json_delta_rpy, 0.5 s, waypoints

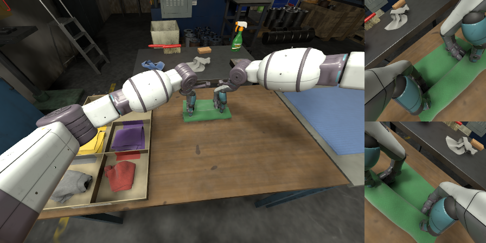R 753 -283 836, -35 -1 -94, 92 17 -35, 17, tips 20 38 153, 30 76 155, 5 76 155. L 744 -111 837, -35 0 -94, -92 17 35, 17, tips 21 -39 153, 30 -76 155, 6 -76 154. Base. Head -6 50. Camera 204 -8 1410, 63 -6 -77, -10 -100 0

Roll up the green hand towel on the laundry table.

{"right": {"position": {"x": -0.2, "y": -0.7, "z": 14.0}, "rotation": {"roll": 0.1, "pitch": -16.3, "yaw": 0.0}, "grip": 0.27, "thumb": {"thumb_x": 0.1, "thumb_y": -8.4, "thumb_z": -0.9}, "index": {"index_x": 0.0, "index_y": 6.6, "index_z": -0.1}, "middle": {"middle_x": 0.0, "middle_y": 6.0, "middle_z": 0.0}}, "left": {"position": {"x": -2.7, "y": 0.7, "z": 13.8}, "rotation": {"roll": 0.0, "pitch": -16.3, "yaw": 0.1}, "grip": 0.28, "thumb": {"thumb_x": -0.9, "thumb_y": 8.5, "thumb_z": 0.0}, "index": {"index_x": 0.1, "index_y": -5.7, "index_z": 0.0}, "middle": {"middle_x": 0.0, "middle_y": -7.1, "middle_z": 0.0}}, "base": {"forward": 0.0, "left": 0.1, "turn_left": 0.0}}
